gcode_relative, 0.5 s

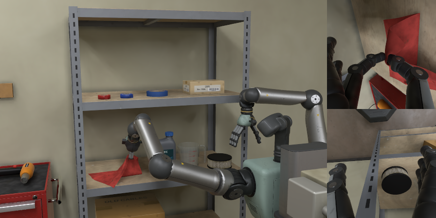R 303 36 189, 0 0 -100, 0 100 0, 126, tips 0 -75 145, 23 74 147, 0 74 147, -23 74 147. L 509 601 124, 72 -1 -69, -68 17 -71, 0, tips 0 16 145, 23 -82 143, 0 1 145, -23 -81 143. Camera -1202 902 623, 95 -27 -15, -27 -96 -1

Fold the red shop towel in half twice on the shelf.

T1 G91 G1 X-0.3 Y0.2 Z0.1
T2 G91 G1 X6.4 Y-0.5 Z0.2 A0.3 B0.3 C-0.2 S0.0
T2 M100 (thumb) 0.0 -1.1 -1.0
T2 M100 (index) 0.0 3.0 1.4
T2 M100 (middle) 0.0 2.1 -2.1
T2 M100 (ring) 0.0 3.0 1.4
